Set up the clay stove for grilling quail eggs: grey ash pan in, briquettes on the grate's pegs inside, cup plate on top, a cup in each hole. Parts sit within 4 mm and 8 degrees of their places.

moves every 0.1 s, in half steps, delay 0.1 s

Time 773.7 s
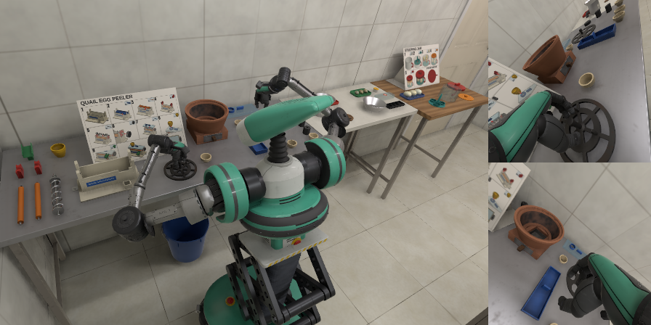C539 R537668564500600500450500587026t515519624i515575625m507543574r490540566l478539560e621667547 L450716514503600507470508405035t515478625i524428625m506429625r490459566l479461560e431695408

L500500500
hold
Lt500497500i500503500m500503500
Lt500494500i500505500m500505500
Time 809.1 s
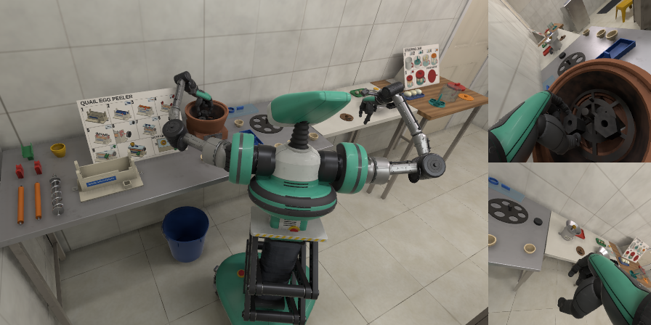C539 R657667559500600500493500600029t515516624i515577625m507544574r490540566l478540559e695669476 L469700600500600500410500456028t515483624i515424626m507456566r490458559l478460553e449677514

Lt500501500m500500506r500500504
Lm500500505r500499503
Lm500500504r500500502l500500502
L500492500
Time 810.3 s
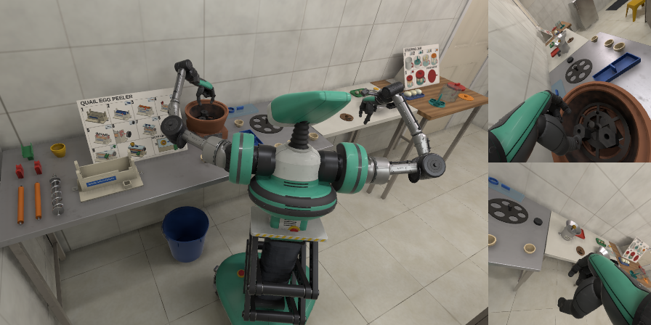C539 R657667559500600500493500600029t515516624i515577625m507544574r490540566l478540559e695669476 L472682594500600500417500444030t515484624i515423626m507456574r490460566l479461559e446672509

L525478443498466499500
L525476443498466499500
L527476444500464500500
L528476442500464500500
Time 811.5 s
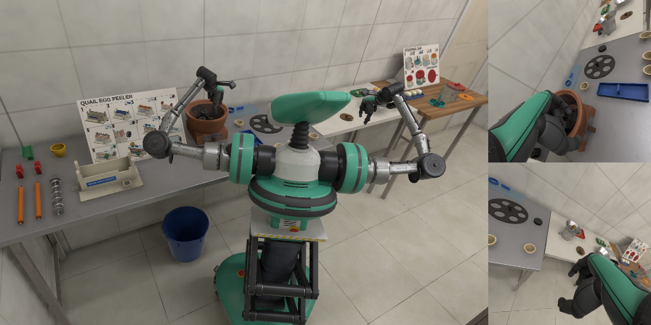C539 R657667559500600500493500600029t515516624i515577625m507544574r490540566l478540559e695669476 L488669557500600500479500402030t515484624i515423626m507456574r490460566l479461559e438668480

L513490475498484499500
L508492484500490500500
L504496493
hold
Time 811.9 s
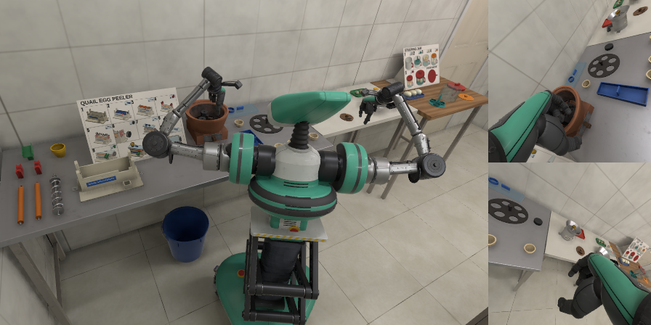C539 R657667559500600500493500600029t515516624i515577625m507544574r490540566l478540559e695669476 L490667553500600501487501401030t515484624i515423626m507456574r490460566l479461559e438668479

L500500500498500499500
hold
hold
B500500501
B501501507
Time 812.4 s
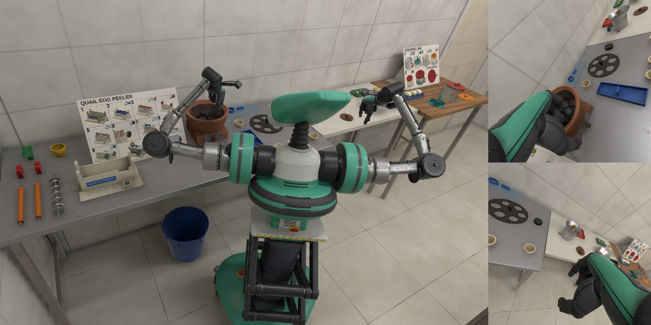C539 R657667559500600500493500600029t515516624i515577625m507544574r490540566l478540559e695669476 L490667553501600500487500401030t515484624i515423626m507456574r490460566l479461559e438668480

B501503515
B502504524
B502505532
B503506540
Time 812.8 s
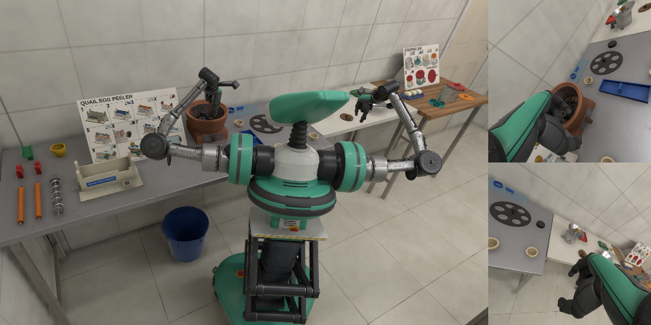C539 R650667565500600500488500599029t515516624i515577625m507544574r490540566l478540559e691669486 L484667550501600500492500400030t515484624i515423626m507456574r490460566l479461559e435668472

B503507547
B504508554
B505509560
B505510566
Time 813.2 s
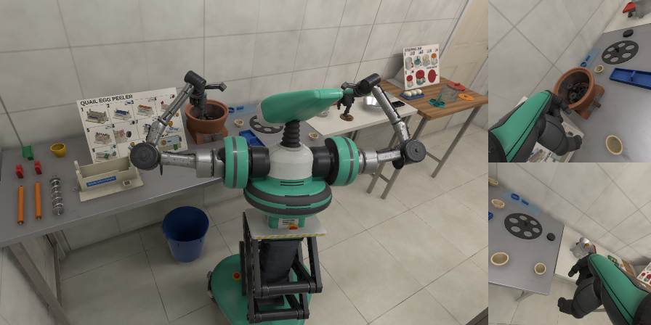C539 R629667577500600500473500596029t515516624i515577625m507544574r490540566l478540559e681669507 L467667538501600500507500400030t515484624i515423626m507456574r490460566l479461559e430668453

B505511571
B505512575
B505512579
B505513581
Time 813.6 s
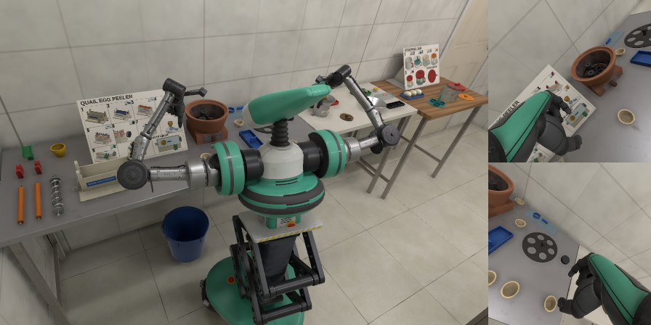C539 R596667590500600500453500588029t515516624i515577625m507544574r490540566l478540559e661669533 L445667517501600500528500404030t515484624i515423626m507456574r490460566l479461559e428668425

B506513583
B506513584
B506513584
B506513583
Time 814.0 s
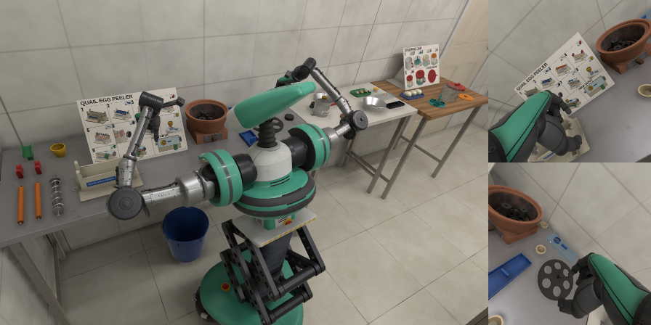C539 R554667596500600500433500574029t515516624i515577625m507544574r490540566l478540559e631669556 L427667488501600500551500414030t515484624i515423626m507456574r490460566l479461559e433668394

B506512581
B505512579
B505512575
B505511571
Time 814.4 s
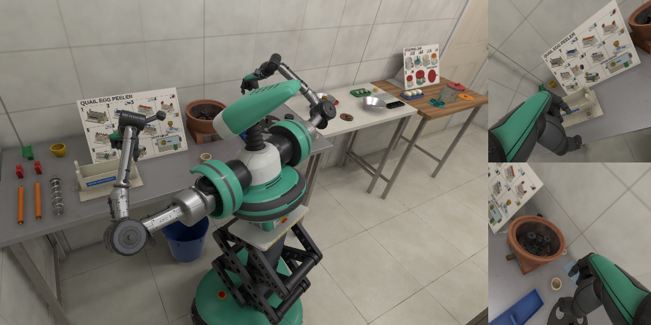C539 R515667591500600500417500556029t515516624i515577625m507544574r490540566l478540559e600669571 L417667456501600500570500429030t515484624i515423626m507456574r490460566l479461559e445668366

B505510566
B504510561
B504509555
B503507548
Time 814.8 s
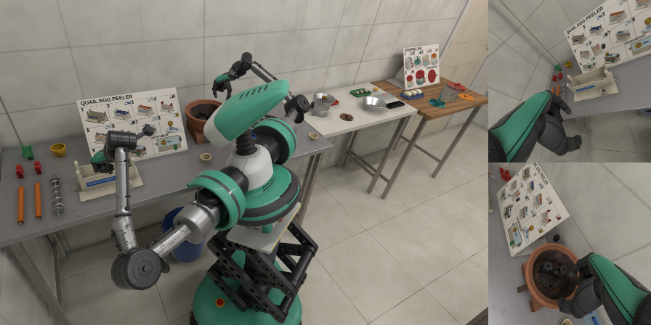C539 R484667580500600500408500539029t515516624i515577625m507544574r490540566l478540559e573669577 L414667429501600500583500444030t515484624i515423626m507456574r490460566l479461559e458668347

B503506540
B503505533
B502504525
B501502517
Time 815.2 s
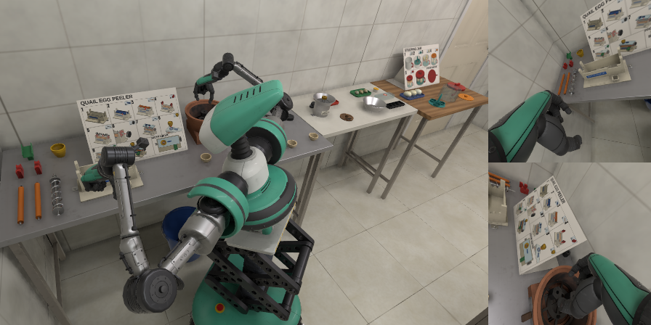C539 R468667572500600500404500528029t515516624i515577625m507544574r490540566l478540559e557669578 L415667413500600501588500453030t515484624i515423626m507456574r490460566l479461559e467668338

hold
hold
hold
hold
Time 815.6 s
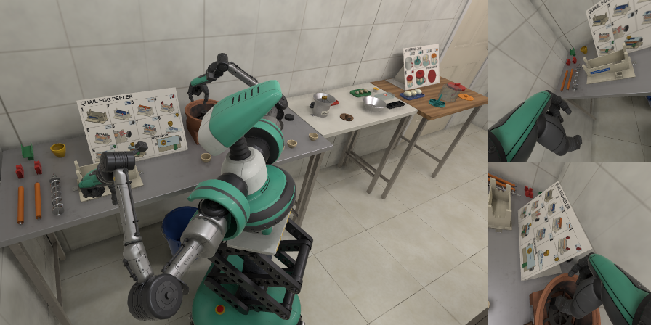C539 R465667570500600500404500526029t515516624i515577625m507544574r490540566l478540559e556669578 L416667410500600500589500455030t515484624i515423626m507456574r490460566l479461559e468668337

hold
R495504513500494500500t500497500i500502500
R488510532500488500500
R475520555500480500500
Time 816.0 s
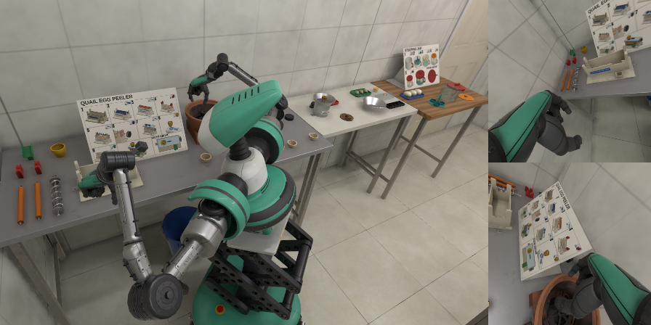C539 R464668572500600500403500524031t515515624i515578625m507544574r490540566l478540559e556669578 L416667410500600501589500455030t515484624i515423626m507456574r490460566l479461559e468668337

R464526572500472500500
R453530577500466500500
R444530577503466499500
R432530568504466497500
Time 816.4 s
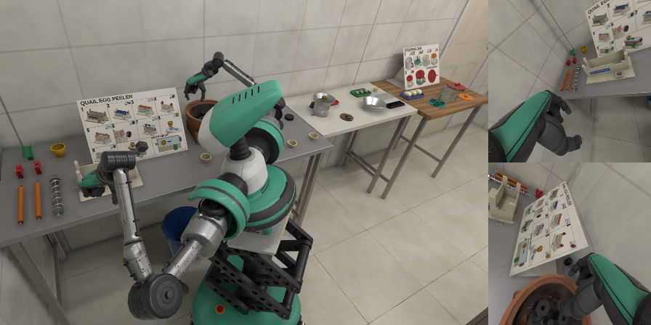C539 R456674587501600499400501502033t515514624i514579625m507544574r490540566l478540559e547671580 L416667410500600500589500455030t515484624i515423626m507456574r490460566l479461559e468668337

R422532558504464497500
R416540544508466498500
R418548531512468499500
R430556517513470500500e438508490
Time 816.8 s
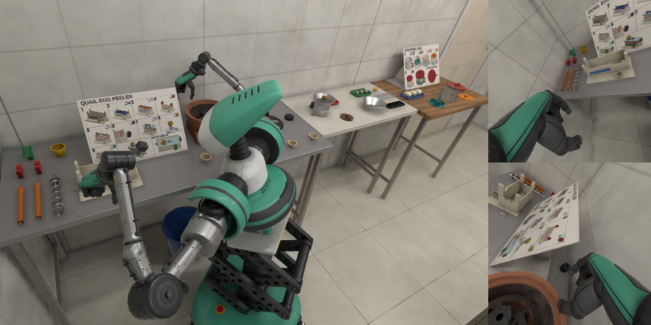C539 R440682599503600503403504477033t515514624i514579625m507544574r490540566l478540559e526675580 L416667411500600500589500455030t515484624i515423626m507456574r490460566l479461559e468668337

R443562506514472503500
R453566500514474507500
R454568496514478507500
R454560496514480507500
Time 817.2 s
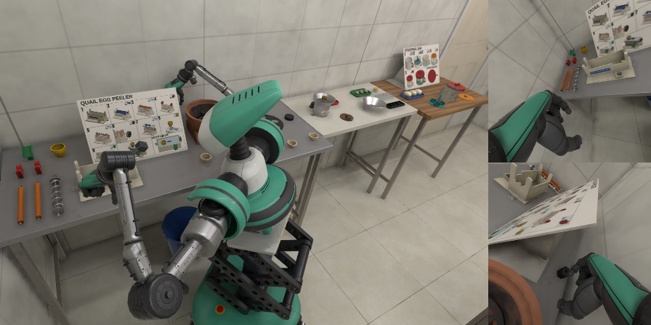C539 R428696601499599513409505458033t515514624i514579625m507544574r490540566l478540559e519679579 L416667410500600500589500455030t515484624i515423626m507456574r490460566l479461559e468668337

R454550496513478505500
R454538496513478505500
R454532494513480505500
R455526494512482502500
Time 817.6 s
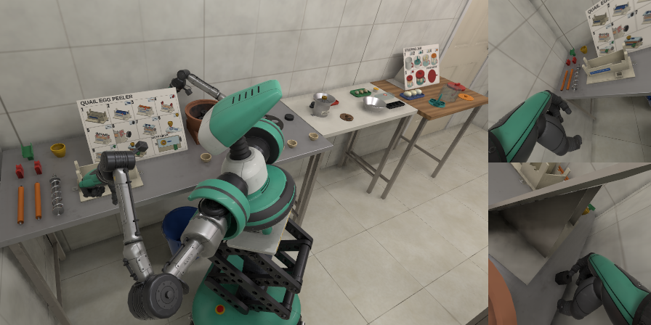C539 R417706601493597522417506445033t515514624i514579625m507544574r490540566l478540559e511682576 L416667410500600500589500455030t515484624i515423626m507456574r490460566l479461559e468668337

R457520495511484501500
R500502500500500500500
hold
hold
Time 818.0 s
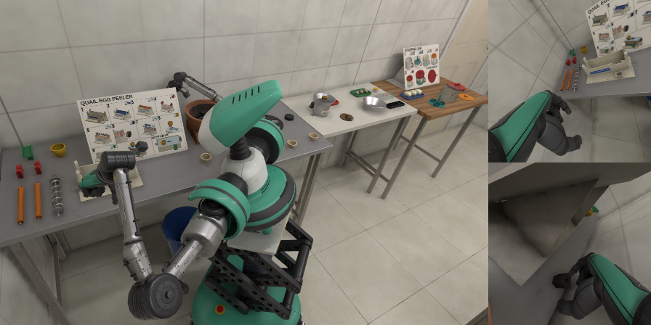C539 R416707600492597523418507443033t515514624i514579625m507544574r490541566l478540559e511682576 L416667410500600500589500455030t515484624i515423626m507456574r490460566l479461559e468668337

R500498500
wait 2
Re509482505
Re511470508
Re514466507
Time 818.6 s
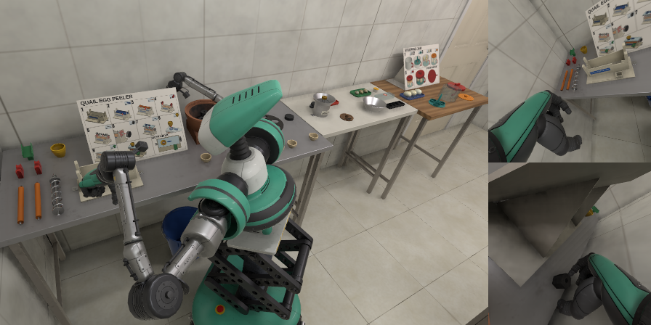C539 R415707600492597524418507443033t515514624i514579625m507544574r490541566l478540559e512678577 L416667410500600500589500455030t515484624i515423626m507456574r490460566l479461559e468668337

Re509470505
Re507472504
Re507470504
Re508468502
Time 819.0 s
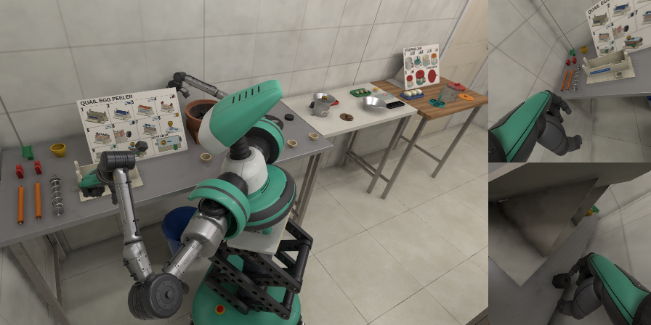C539 R415707600492597523418507443033t515514624i514579625m507544574r490541566l478540559e514672578 L416667410500600500589500455030t515484624i515423626m507456574r490460566l479461559e468668337

Re506468501
Re507468499
Re503472499
Re504472497
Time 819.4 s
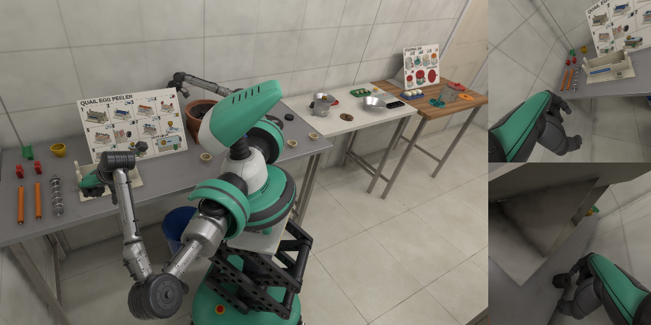C539 R416707600492597523418507443033t515514624i514579625m507544574r490541566l478540559e515665577 L416667410500600500589500455030t515484624i515423626m507456574r490460566l479461559e468668337

Re500468496
Re500472496
hold
hold
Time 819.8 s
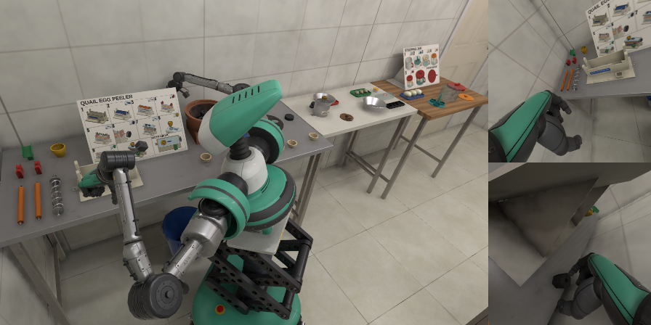C539 R416707600492597523418507443033t515514624i514579625m507544574r490541566l478540559e515660577 L416667410500600500589500455030t515484624i515423626m507456574r490460566l479461559e468668337

hold
hold
hold
R491504500502496501500
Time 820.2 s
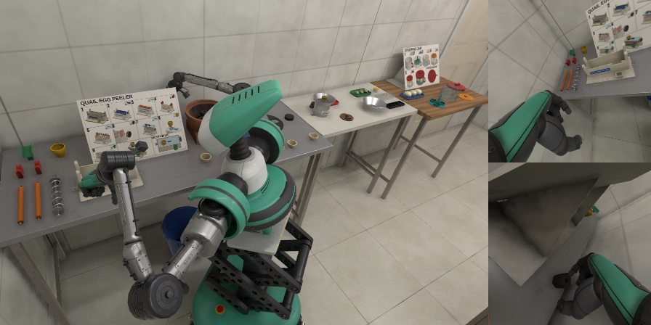C539 R415707600492597523418507443033t515514624i514579625m507544574r490541566l478540559e515660577 L416667410500600500589500455030t515484624i515423626m507456574r490460566l479461559e468668337

R480510499504492500500
R468514497509488500500
R463518496511486501500
R475528496506490501500
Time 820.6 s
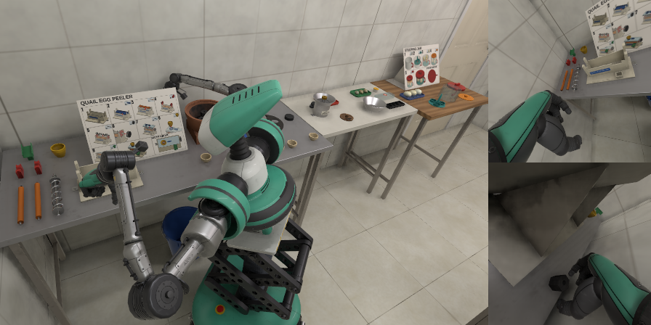C539 R409710600490596528423510437033t515514624i514579625m507544574r490541566l478540559e508662574 L416667410500600500589500455030t515484624i515423626m507456574r490460566l479461559e468668337

R488536498504494502500e487506495
R497534501e497508501
R500524500e499506502
R502514501e504508502
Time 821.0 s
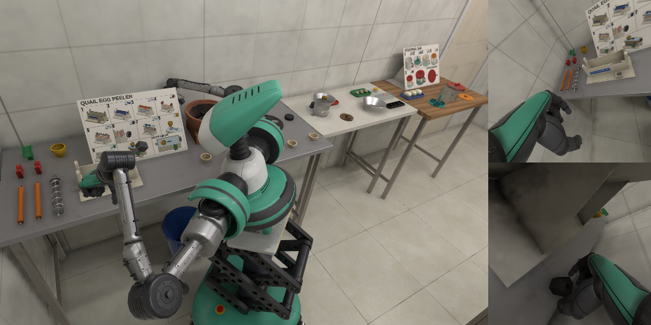C539 R408717600489595529425511435033t515514624i514579625m507544574r490541566l478540559e507664574 L416667411500600500589500455030t515484624i515423626m507456574r490460566l479461559e468668337

Re502502501
hold
hold
Rt500503500i500497500
Rt500506500i500495500
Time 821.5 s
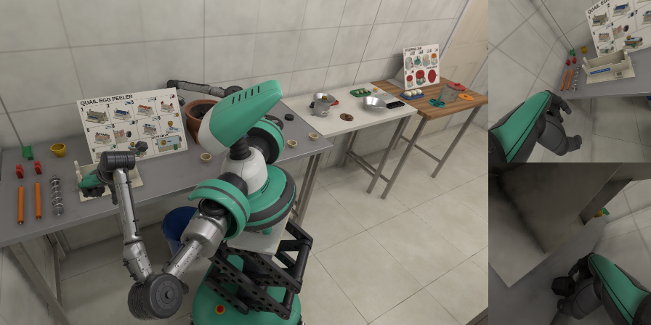C539 R408717600488595529425511435032t515514624i515579625m507544574r490541566l478540559e507664574 L416667410500600500589500455030t515484624i515423626m507456574r490460566l479461559e468668337

Ri500494500
Rt500504500i500494500
Rt500504500i500494500
Ri500494500
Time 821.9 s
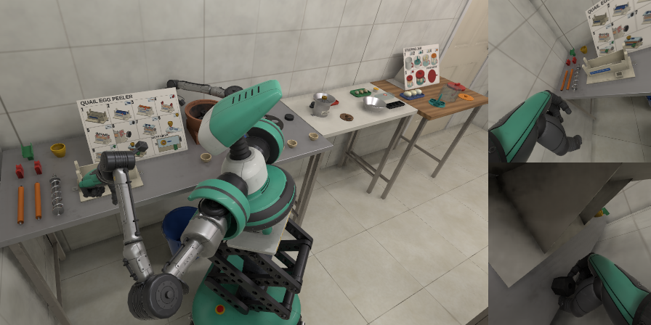C539 R408717600488595529425511435022t515520624i515571626m507544574r490541566l478540559e507664574 L416667410500600500589500455030t515484624i515423626m507456574r490460566l479461559e468668337

Rt500503500i500494500
Rt500499500i500498499
Rt501507499i502492498m500500499r500500499
Rt501515497i502486496m500500497r500500497l501500498
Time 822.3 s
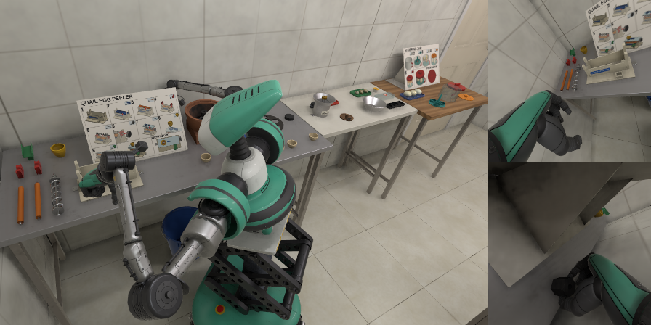C539 R408717600488595529425511435020t515520624i515568625m507544574r490540566l478540559e507664574 L416667410500600500589500455030t515484624i515423626m507456574r490460566l479461559e468668337

R500498500t502520495i503483495
R504486500m500500497r500500497l501501497
R511474501498500499500i502482495m500500497r500500497
R528468503495502497500t502518496m500500497l501500498
